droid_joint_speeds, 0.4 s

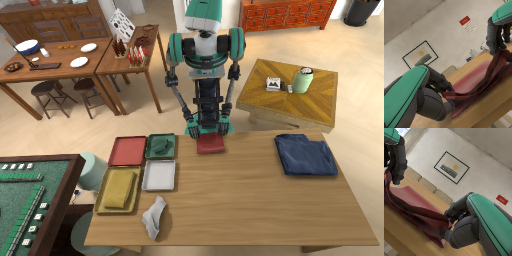R joints -3 17 -22 98 -56 -6 69, 519 -88 29, 68 23 -69, 66 23 72, 11, tips 15 34 124, 22 58 126, 4 61 126, -13 61 122, -29 62 110. L joints -10 2 -15 101 -29 -4 27, 504 68 31, 70 -17 -69, -67 17 -72, 10, tips 15 -33 123, 22 -58 126, 4 -59 125, -13 -60 122, -29 -62 110. Torso joints 290. Base. Camera 1276 -26 1108, -61 -8 -79, -1 100 -9

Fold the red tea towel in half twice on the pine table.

[-0.02, -0.03, 0.03, 0.00, -0.02, 0.03, 0.00, 0.74, 0.000, -0.001, -0.001, -0.003, 0.003, -0.002, 0.000, 0.000, 0.000, 0.000, 0.007, 0.000, 0.002, 0.006, -0.002, 0.00, 0.00, 0.00, 0.00, 0.00, 0.00, 0.00, 0.74, 0.000, 0.003, 0.001, -0.002, 0.003, -0.003, 0.000, -0.007, 0.000, 0.002, -0.006, -0.001, 0.000, -0.002, 0.000, 0.000, 0.000, 0.000, 0.000]
